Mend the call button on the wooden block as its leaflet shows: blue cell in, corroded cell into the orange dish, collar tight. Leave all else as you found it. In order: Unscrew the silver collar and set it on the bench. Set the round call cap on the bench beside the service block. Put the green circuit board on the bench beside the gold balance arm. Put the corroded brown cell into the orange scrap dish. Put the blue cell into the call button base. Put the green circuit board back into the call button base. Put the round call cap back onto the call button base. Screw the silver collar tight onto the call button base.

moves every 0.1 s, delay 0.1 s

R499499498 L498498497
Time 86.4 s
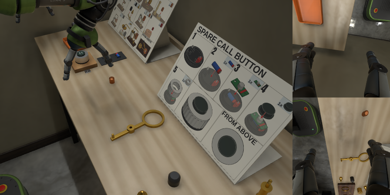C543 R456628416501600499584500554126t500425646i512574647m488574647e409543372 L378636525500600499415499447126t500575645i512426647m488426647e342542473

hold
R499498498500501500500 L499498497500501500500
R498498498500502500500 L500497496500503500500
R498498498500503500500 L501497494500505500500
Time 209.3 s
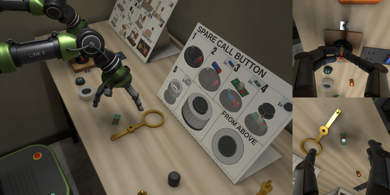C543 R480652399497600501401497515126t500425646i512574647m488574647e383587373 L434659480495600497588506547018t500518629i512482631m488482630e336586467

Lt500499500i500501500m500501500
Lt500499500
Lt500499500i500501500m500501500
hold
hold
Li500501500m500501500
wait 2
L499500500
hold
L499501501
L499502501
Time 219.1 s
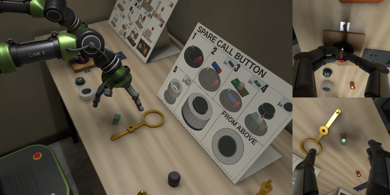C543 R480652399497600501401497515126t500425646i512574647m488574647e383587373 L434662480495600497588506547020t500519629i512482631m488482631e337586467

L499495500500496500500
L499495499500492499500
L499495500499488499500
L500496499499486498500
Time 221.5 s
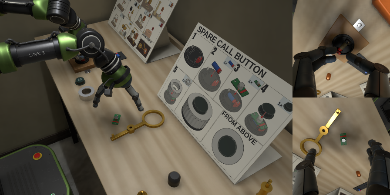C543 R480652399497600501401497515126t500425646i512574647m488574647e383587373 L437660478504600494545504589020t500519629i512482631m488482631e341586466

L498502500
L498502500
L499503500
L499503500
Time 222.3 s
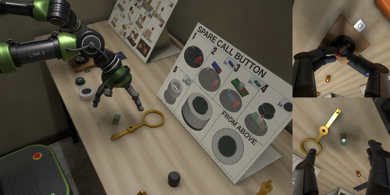C543 R480652399497600501401497515126t500425646i512574647m488574647e383587373 L437662478504600494545504589020t500519629i512482631m488482631e342585466

L499502500
L500503500
hold
L499502499
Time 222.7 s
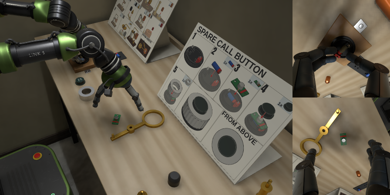C543 R480652399497600501401497515126t500425646i512574647m488574647e383587373 L437663478504600494545504589020t500519629i512482631m488482631e342585466

L499499500
hold
Lt500500501
hold
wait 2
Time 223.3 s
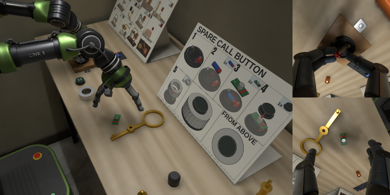C543 R480652399497600501401497515126t500425646i512574647m488574647e383587373 L437663478504600494545504589020t500519630i512482630m488482631e342585466

Lt500495500i500505500m500505500
hold
Lt500495500i500505500m500501500
Lt500495500i500500499
Lt500495500i500499499m500499499
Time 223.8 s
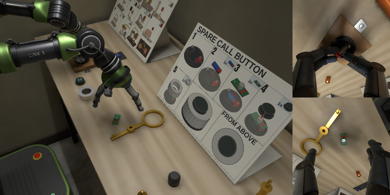C543 R480652399497600501401497515126t500425646i512574647m488574647e383587373 L437663478504600494545504589012t500513630i512485631m488484631e342585466

Lt500495500
Lt500495500
Lt500499499i500501500m500501500
Li500502500m500502500
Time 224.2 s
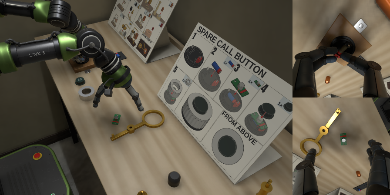C543 R480652399497600501401497515126t500425646i512574647m488574647e383587373 L437663478504600494545504589007t500507630i512483631m488483631e342585466

Lt500500499i500503499m500503499
Li500503499m500503499
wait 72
Lt500504501i500499500m500499500
Lt500511501i500496500m500497500
Lt500514501i500495500m500495500
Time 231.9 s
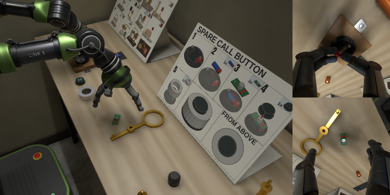C543 R480652399497600501401497515126t500425646i512574647m488574647e383587373 L437663478504600494545504589007t500508629i512484631m488484631e342585466

Lm500495500
Lm500497500
hold
Lt500503500i500499500
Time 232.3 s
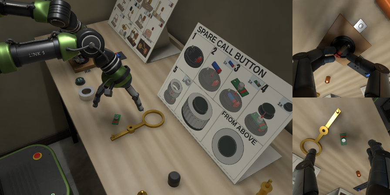C543 R480652399497600501401497515126t500425646i512574647m488574647e383587373 L437663478504600494545504589024t500520629i512480631m488479631e342585466

hold
Lt500503501
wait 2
Lt500503502
L499499500
hold
L500498500
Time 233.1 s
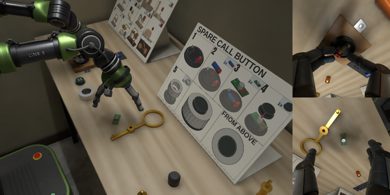C543 R480652399497600501401497515126t500425646i512574647m488574647e383587373 L437662478504600494545504589026t500522629i512479631m488479631e342585466

L500497500500502500500t500503501
L500497500500504500500
L499497500500507499500t500501500
L498497501500509499500t500498500
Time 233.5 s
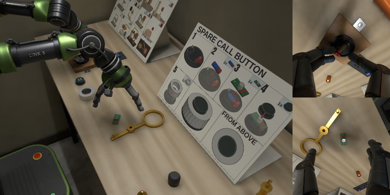C543 R480652399497600501401497515126t500425646i512574647m488574647e383587373 L437662478504600494548503588029t500524630i512479631m488479631e342585466

L496497501500510499500t500498499
L496498501500510499500
L496499501500510499500
L497499501500510499500
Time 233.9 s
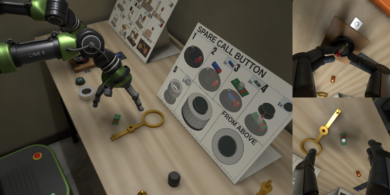C543 R480652399497600501401497515126t500425646i512574647m488574647e383587373 L436661478504600493558503582027t500523629i512479631m488479631e339586467

L497499501500509499500
L497499501500508499500
hold
hold
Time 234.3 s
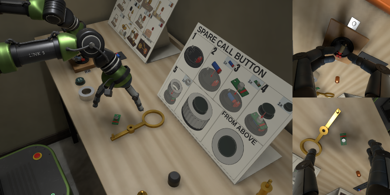C543 R480652399497600501401497515126t500425646i512574647m488574647e383587373 L435661478505600493566502575027t500522629i512479631m488479631e337586467

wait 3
L499500500
hold
L499501500
L499502500500501500500
L500502499
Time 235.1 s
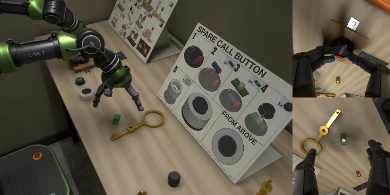C543 R480652399497600501401497515126t500425646i512574647m488574647e383587373 L435661478505600493567502574027t500522629i512479631m488479631e336586467

L499502499
L499502500501501500500
L499502500
L499502500
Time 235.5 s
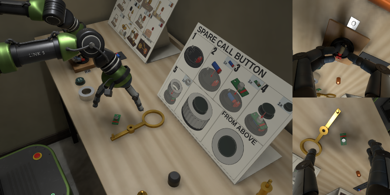C543 R480652399497600501401497515126t500425646i512574647m488574647e383587373 L435662478504600493568502574027t500522629i512479631m488479631e337586467

L499502500
hold
L499499500
Lt500500501
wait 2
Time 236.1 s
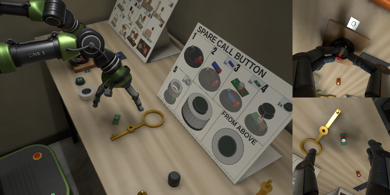C543 R480652399497600501401497515126t500425646i512574647m488574647e383587373 L435663478504600494568502573026t500522630i512479631m488479631e337586467

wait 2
Lt500499500i500501500m500501500
Lt500495500i500505500m500505500
L499500499t500495500
Lt500495500i500505500m500505500
Lt500495500i500505500m500499500
Lt500495500i500505500m500499500
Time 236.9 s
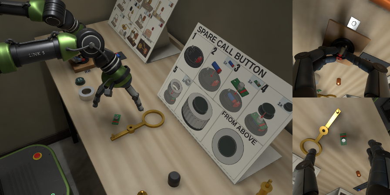C543 R480652399497600501401497515126t500425646i512574647m488574647e383587373 L435663478504600494568502573017t500517630i512484631m488482631e337586467

Lt500495500i500505500
Lt500495500i500505500
Lt500495500i500505500
Lt500495500i500505500
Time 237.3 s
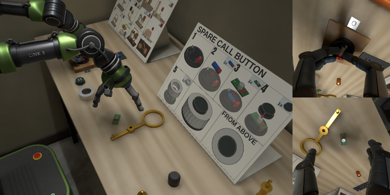C543 R480652399497600501401497515126t500425646i512574647m488574647e383587373 L435663478504600493568502573008t500511630i512489631m488481631e337586467

Lt500499499i500501499m500501499
Lt500499498i500502498m500502499
hold
hold
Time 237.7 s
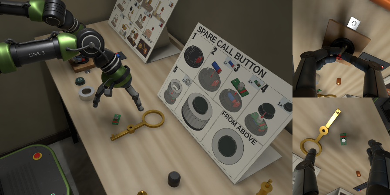C543 R480652399497600501401497515126t500425646i512574647m488574647e383587373 L435663478504600493568502573006t500509630i512491631m488481630e337586467

hold
hold
hold
hold
